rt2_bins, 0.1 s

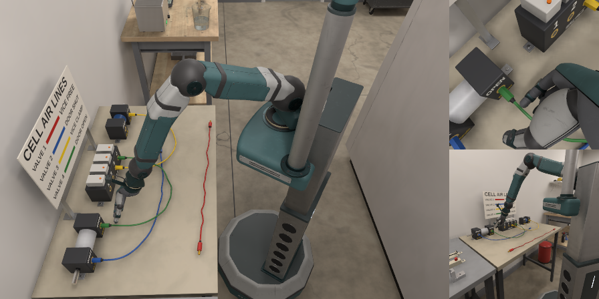R 434 508 111, -13 76 -63, 67 -41 -63, 25, tips 15 20 125, 15 75 125, 7 44 74. Base. Camera -170 784 1107, 33 -57 -75, -86 -52 1

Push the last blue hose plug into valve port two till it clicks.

0 132 116 130 123 121 139 188 128 128 128 128 128 128 128 128 128 128 128 128
